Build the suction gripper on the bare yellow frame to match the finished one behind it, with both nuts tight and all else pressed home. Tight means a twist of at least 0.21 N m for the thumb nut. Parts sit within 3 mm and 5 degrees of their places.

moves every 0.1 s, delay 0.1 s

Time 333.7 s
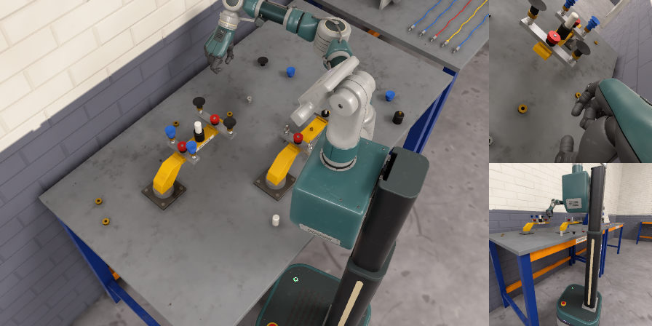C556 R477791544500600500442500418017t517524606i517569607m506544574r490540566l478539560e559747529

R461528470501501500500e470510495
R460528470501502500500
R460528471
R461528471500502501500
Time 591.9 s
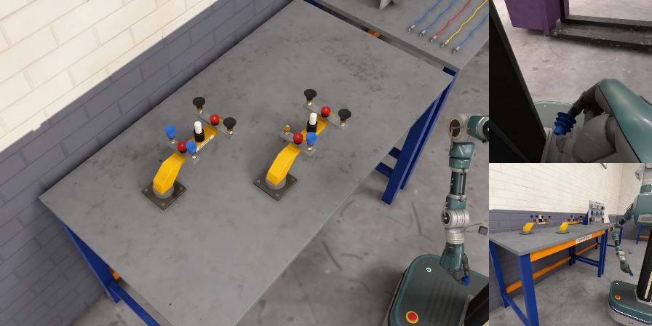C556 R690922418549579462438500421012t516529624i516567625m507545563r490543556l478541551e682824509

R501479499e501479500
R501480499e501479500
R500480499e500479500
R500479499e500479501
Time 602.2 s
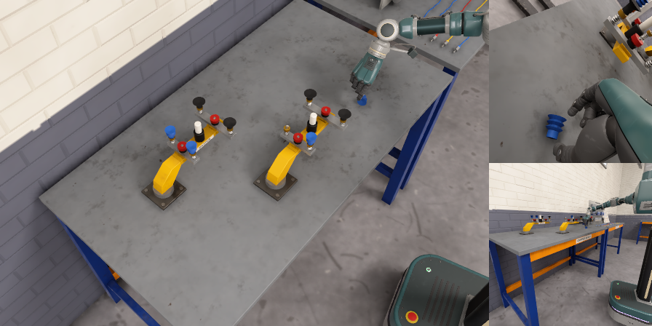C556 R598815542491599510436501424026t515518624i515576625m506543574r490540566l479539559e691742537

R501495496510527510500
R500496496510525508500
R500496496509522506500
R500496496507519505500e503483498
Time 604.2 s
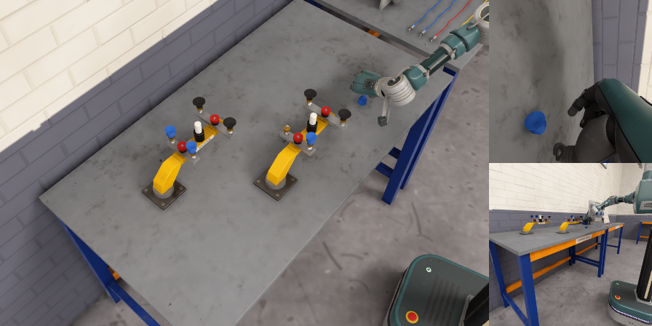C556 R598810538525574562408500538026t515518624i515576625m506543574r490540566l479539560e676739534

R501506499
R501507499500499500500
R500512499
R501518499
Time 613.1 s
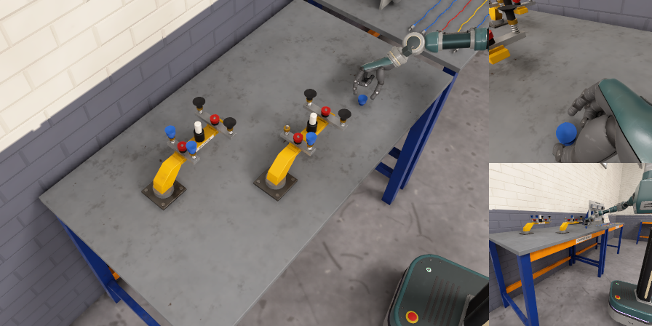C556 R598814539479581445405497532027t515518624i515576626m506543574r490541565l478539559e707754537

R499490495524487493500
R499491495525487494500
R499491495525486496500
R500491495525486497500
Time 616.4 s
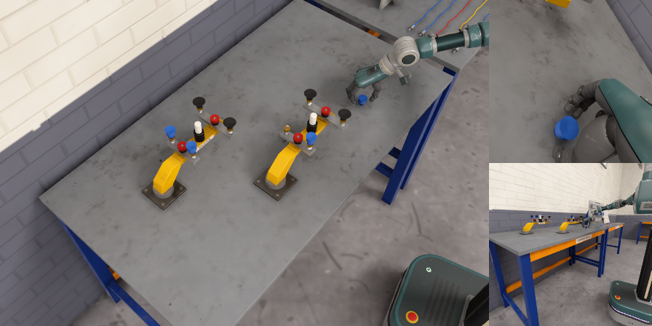C556 R598820538500600500400500498046t515516624i523577625m506576625r490540566l479539560e700749538

R501499498500499500500t500504500i500495500m500495500
Rt500504500
Rt500505500i500495500m500495500
Rt500504500i500495500m500495500
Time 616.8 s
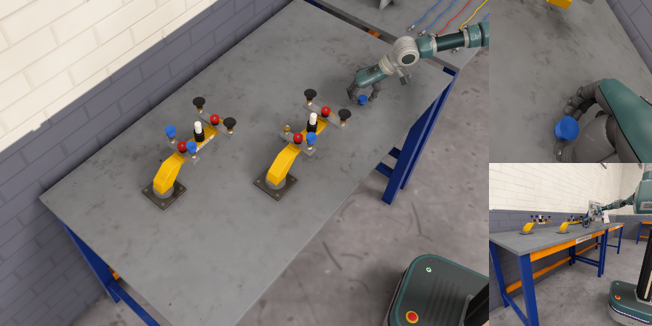C556 R598820538500600500400500497037t515520624i523572625m506571625r490540566l479539560e700749538

Rt500504500i500495500m500495500
Rt500504500i500495500m500495500
Rt500505500i500495500m500495500
Rt500505500i500495500m500495500
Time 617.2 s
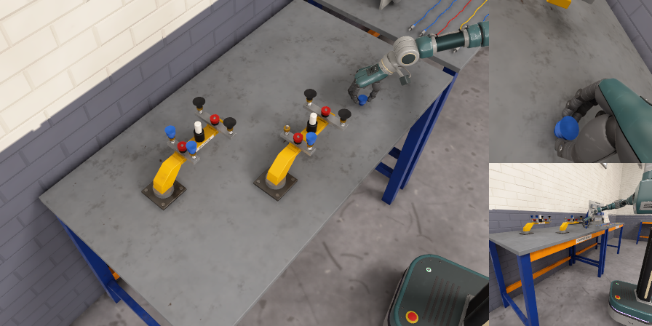C556 R598820538500600500400500497026t515525625i523566626m506565625r490540566l479539560e700749538

Rt500501500i500499500m500499500
Rt500506498i500498499m500498498l500500499
R500499499t501511497i499496498m500496497r500500497l500500497
R500492499t501513497i499495498m500494498
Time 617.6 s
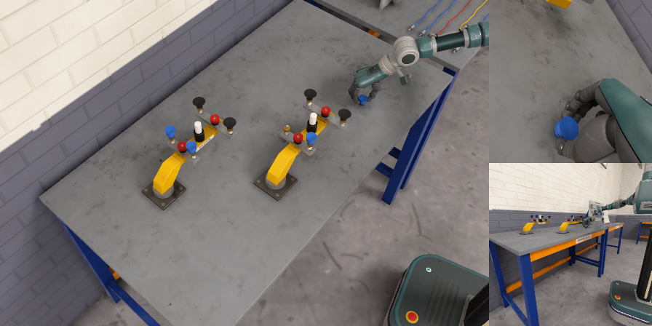C556 R598820538500600500400500497023t515526624i524564625m506564625r490540565l479539558e700749538

R499483497t501511497r500500497l501500497
R493473491i500495499r500500497
R484466485l501501498
R476461479m500495498r500500497l500500498
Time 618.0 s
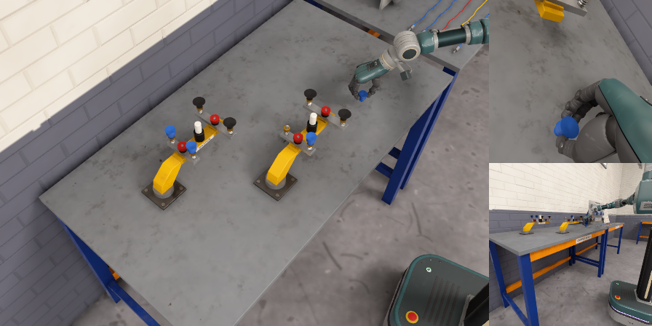C556 R596812536500600500400500497020t516528624i524564625m506563625r490540561l479540555e700748538

R471459476
R470459474t500509498i499495499r500501497l500500498
R470459473
R470459473e468481493
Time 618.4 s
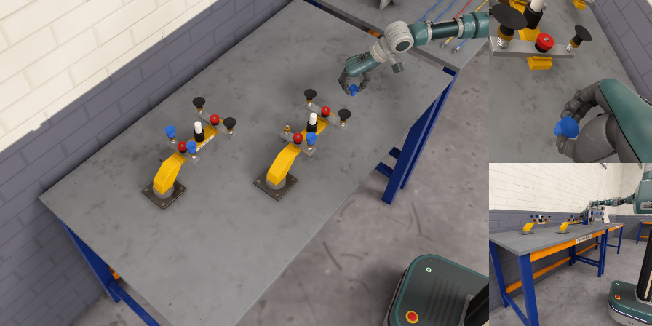C556 R581793525500600500400500497020t515528624i524563625m506563625r490540558l479540553e687741537

R469459473r500501499l500501499
R468461472
R466466471
R463472468r499501499l500501499
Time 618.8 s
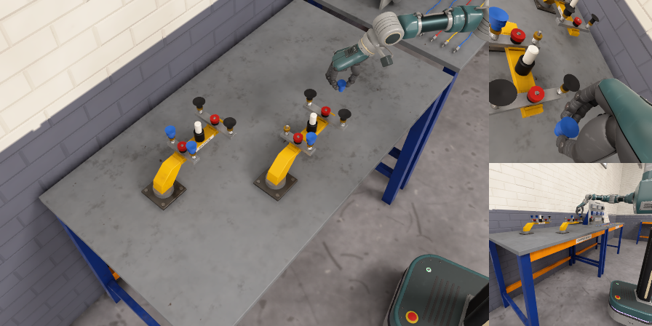C556 R567777514500600500400500497019t515528624i524563625m506563625r490541557l478541552e672734532

R460480466t501510498i499494498m500494498
R458488464e455490474
R457496464
R457502464
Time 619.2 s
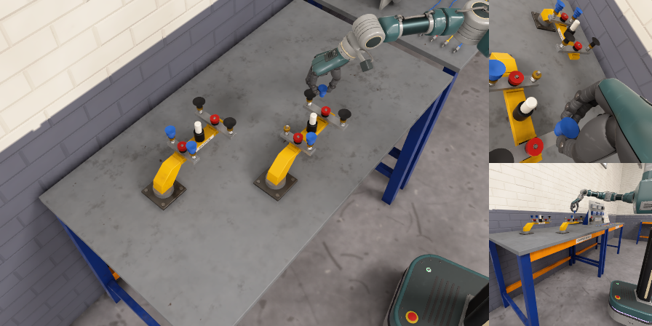C556 R552772502501600500400501497019t515528624i523562625m507562625r490542556l478542551e658730525

R458506464
R462507467
R467506471501501501500
R475504478e474502470
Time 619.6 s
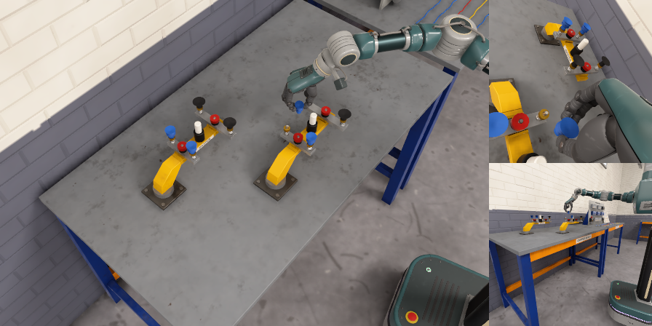C556 R534774488501600500400501497019t515528624i523562625m507562625r490542556l478542551e640731510

R483503484e482500477
R492501492e491502488
hold
hold
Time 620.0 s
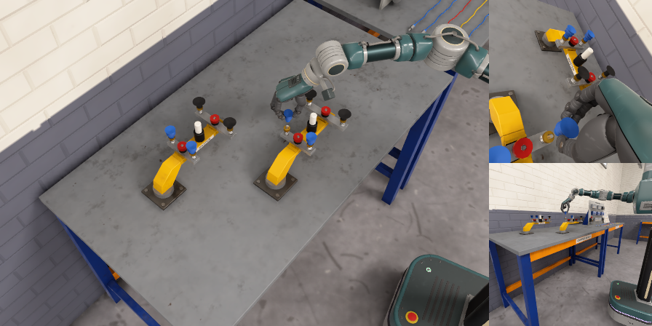C556 R527775483500600500400500498018t515528624i523562625m507562625r490542556l478542551e633732501

hold
R501505499
R501510500
R501513500
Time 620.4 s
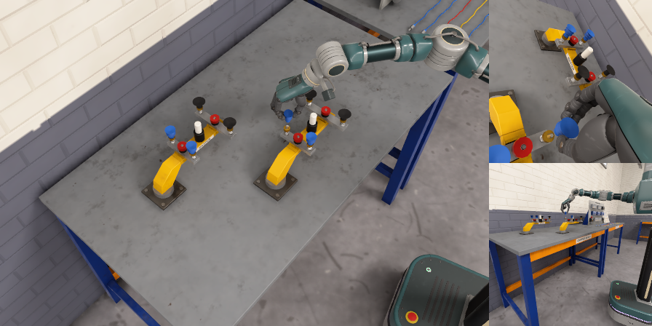C556 R528778483500600500400500498018t515528624i523562625m507562625r490542556l478542551e633733502

R501511500499500500500
R501510500
R501507500i500496499m499495498r500501499
hold
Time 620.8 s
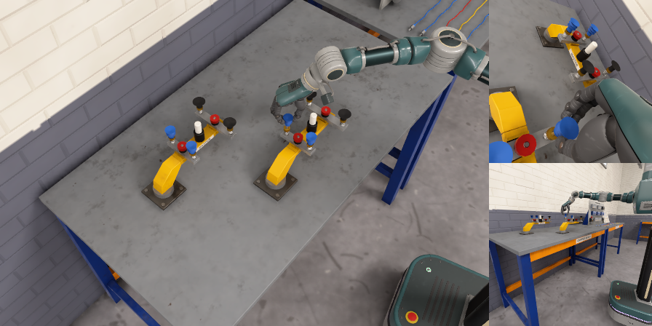C556 R528782484500600499400500498020t515527624i523563625m507562625r490542556l478542551e633735502

hold
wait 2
R500501499
hold
R500502498
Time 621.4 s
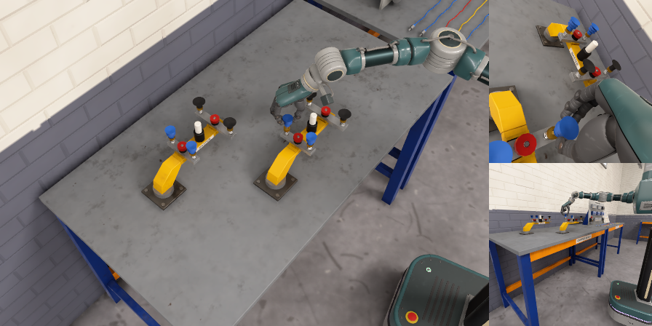C556 R527783484500600499400500497022t516526625i524564625m506563625r490543556l478542551e633736502

R501503498
R501504499
R501503499
R501502499
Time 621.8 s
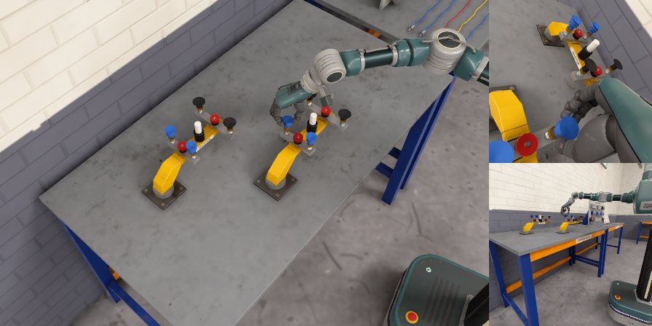C556 R527784484500600499400500497022t516526625i524564625m506563625r490543556l478542551e633736502

hold
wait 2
Rt502521494i498490497m500490496r500500501l501500501
R500501498t503532488i497485495m499485493
R500502498t503534486i497483494m499484492
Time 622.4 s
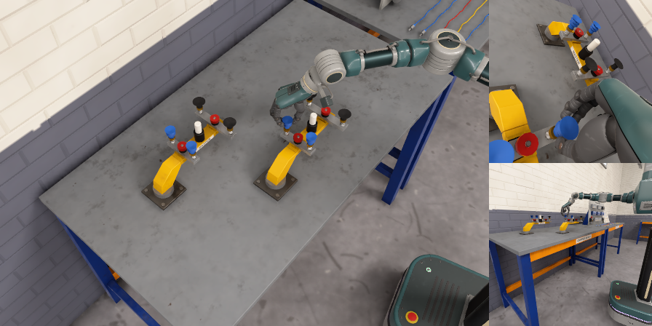C556 R527784484500600499400500497022t516527625i524563625m506563625r490543556l478542551e633737502

R500503498t503535486m499483492
R500505499t503534486i498483494m500484493r500501499l500500499
R500508499
R500511499
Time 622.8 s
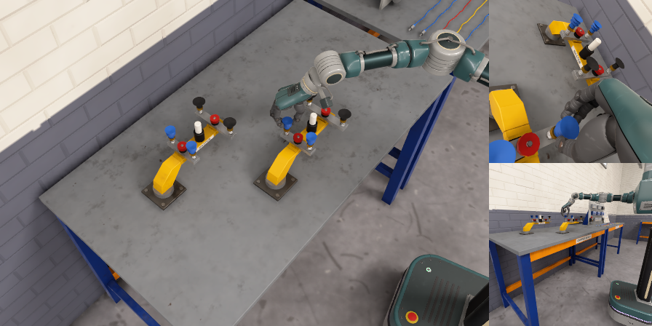C556 R527785484500600499400500497020t516527624i524563625m505562625r490543556l478542552e633737502

R500514499
R500514499
hold
hold
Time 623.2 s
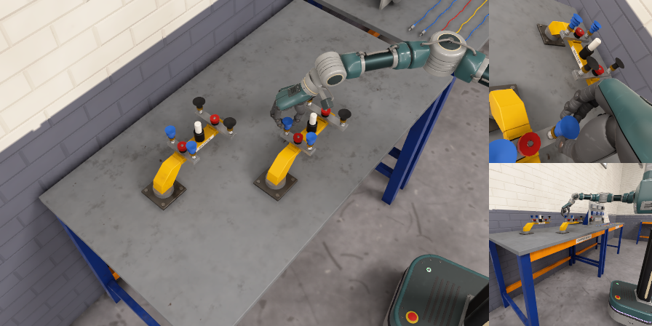C556 R528786484499600499400499498020t516527624i525563625m505562625r490543556l478542551e632738502

R500507499
R500501499
R500498499
R500496499
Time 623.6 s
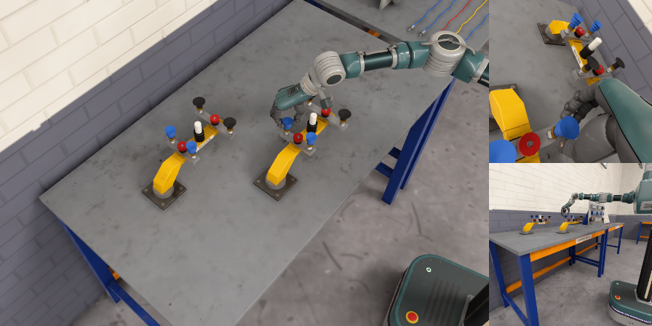C556 R527786484500600499400500498020t516527624i525562625m505562625r490543556l478542551e632738502

R501496499
R501496499
hold
hold
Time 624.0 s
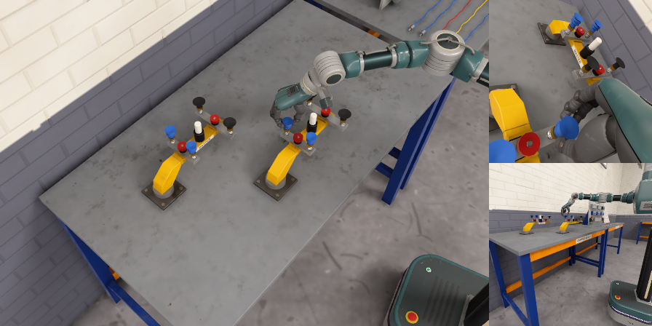C556 R527785484500600499400500497020t516527624i525562625m505562625r490543556l478542551e633738502

Rt501518495i498492498m500492497
R500496499500499500500t500499500i500499500m500499500
Ri500501500m500501500
Rt500499500i500501500m500502500
Rt500500499i500502499m500502499
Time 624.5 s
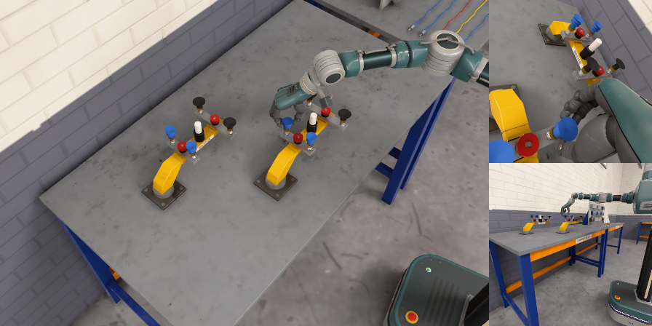C556 R527785484500600499400500497026t516523625i525564626m505563625r490543556l478542551e633737502

Rt500499500i500503500m500503500
Rt499494500i500509500m500509500r500498503l500499503
R501499498t499492499i499510500m501510500r500499503
R501492498t499496500i499507500r500498506l501498506e499494497
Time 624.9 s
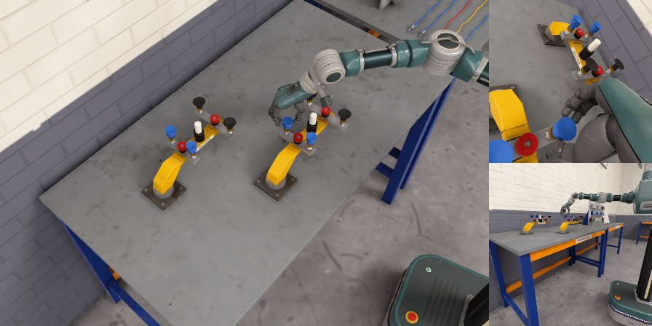C556 R527784484500600499400500497039t516518624i525573625m506572625r490542558l478541553e633737502

R503484499r500499504l500499503
R510476504501501500500t500502500l500500503
R518472510m500501500r500500502l500500502
R528470518r500500502
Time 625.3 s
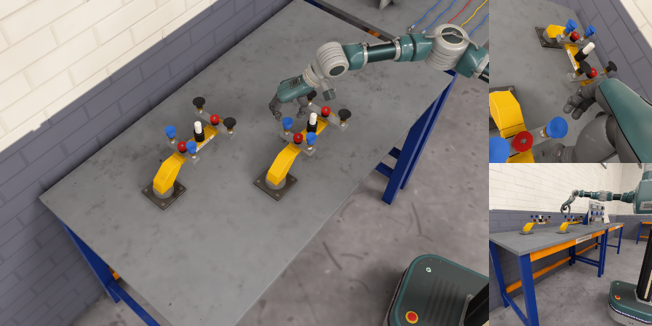C556 R530777486500600500400500497042t515518624i524575625m506575625r490541562l478540557e634733503

R536471523r500500502
R540472525r500500502l501500501e534486530
R541473525e534486527
R540474525e537489525
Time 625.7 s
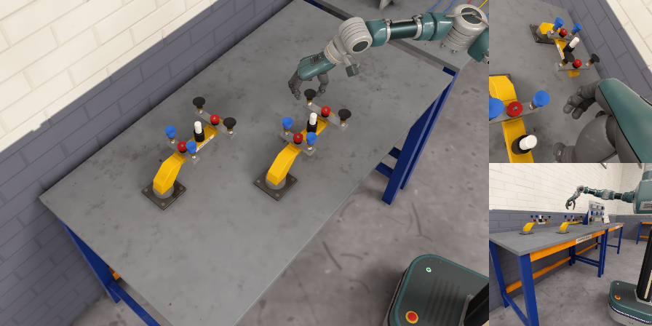C556 R547764497500600500400500498042t515518624i524575625m506575625r490541565l479540559e651726518

R539475524r500499501l500499501
R536477523
R532479519
R524484514
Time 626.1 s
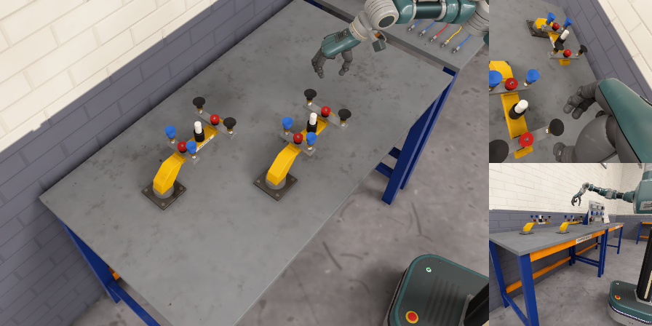C556 R562754507500600500400500498042t515518624i524575625m506575625r490540566l479539560e665723527

R517489509
R508494504
R503498500
hold
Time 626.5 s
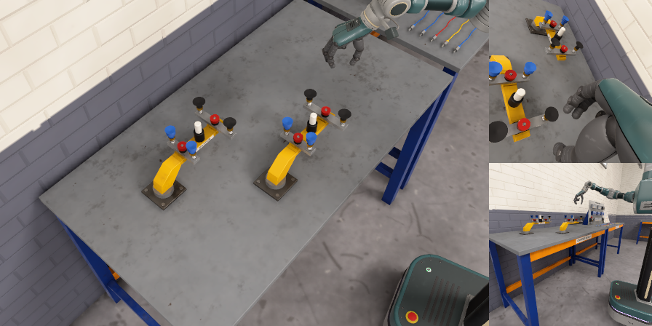C556 R567751510500600500400500498042t515518624i524575625m506575625r490540566l479539560e668722528

hold
hold
hold
hold
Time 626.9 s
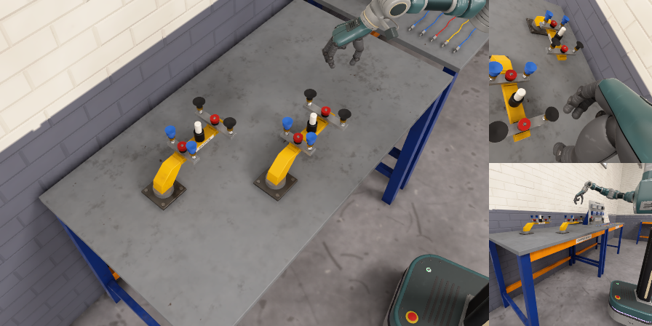C556 R567751510500600500400500497042t515518624i524575625m506575625r490540566l479539560e668722528

hold
hold
hold
hold
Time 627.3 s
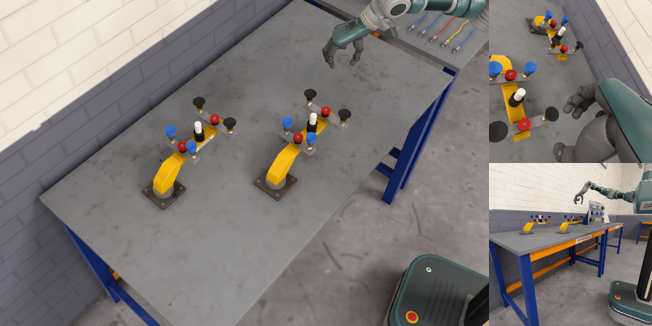C556 R567751510500600500400500498042t515518624i524575625m506575625r490540566l479539560e668722528

done
